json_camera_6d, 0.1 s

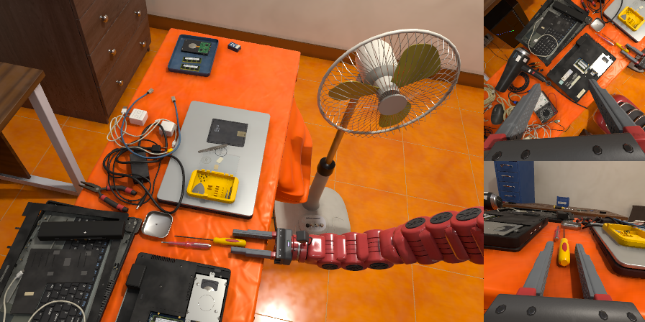R -13 202 956, -99 -11 1, 9 -79 60, 36. L -143 252 430, -33 24 91, 79 -46 40, 80. Camera 902, 7 -60 -80
{"right": {"position": [-0.013, 0.202, 0.956], "rotation": [0.057, -0.598, -0.799, 0.089, -0.794, 0.601], "gripper": 0.036}, "left": {"position": [-0.143, 0.252, 0.430], "rotation": [-0.521, -0.853, 0.040, 0.789, -0.463, 0.404], "gripper": 0.080}}

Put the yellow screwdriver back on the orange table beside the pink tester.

{"right": {"position": [0.007, 0.188, 0.938], "rotation": [-0.022, -0.601, -0.799, 0.089, -0.797, 0.597], "gripper": 0.060}, "left": {"position": [-0.142, 0.251, 0.430], "rotation": [-0.520, -0.853, 0.039, 0.789, -0.462, 0.405], "gripper": 0.080}}
